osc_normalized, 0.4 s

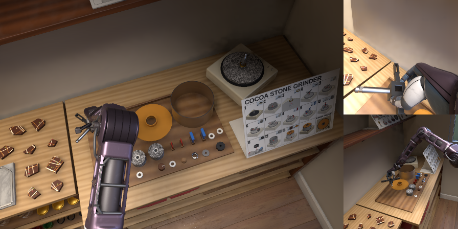R 334 -600 240, 24 18 -95, 62 -79 1, 20, tips 13 17 104, 12 60 105, 5 38 53, -9 37 47, -18 35 43. Base. Camera -133 -229 1156, 16 -45 -88, -98 -20 -7

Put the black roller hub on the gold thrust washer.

[0.011, 0.006, -0.001, 0.000, 0.000, 0.000, 0.88, 0.000, 0.000, 0.000, 0.000, 0.000, 0.000, 0.000, 0.000, 0.000, 0.000, 0.000, 0.000, 0.000, 0.000, 0.000, -0.074, -0.087, -0.015]
